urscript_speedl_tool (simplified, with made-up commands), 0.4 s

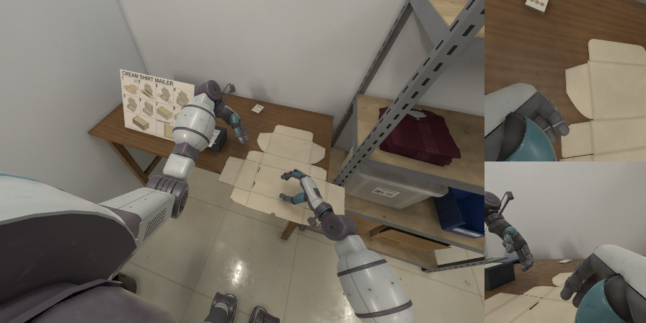R 178 706 389, -63 65 42, 18 -41 90, 57, tips 22 19 153, 30 97 155, 6 97 154. L 3 649 610, 45 53 -72, -21 -72 -66, 69, tips 22 -13 154, 30 -102 155, 6 -102 155. Base. Camera 756, 0 81 59, 100 0 0

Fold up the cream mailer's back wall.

right: speedl(in_tool([0.000, 0.000, 0.000, 0.00, 0.00, 0.00]), a=5)
right: rq_move(132)
right: set_thumb([0.000, 0.000, 0.000])
right: set_index([0.000, 0.000, 0.000])
right: set_middle([0.000, 0.000, 0.000])
left: speedl(in_tool([-0.008, -0.017, 0.008, -0.14, 0.20, -0.06]), a=5)
left: rq_move(108)
left: set_thumb([0.000, 0.000, 0.000])
left: set_index([0.000, 0.000, 0.000])
left: set_middle([0.000, 0.000, 0.000])
set_base([0.000, 0.000, 0.000])
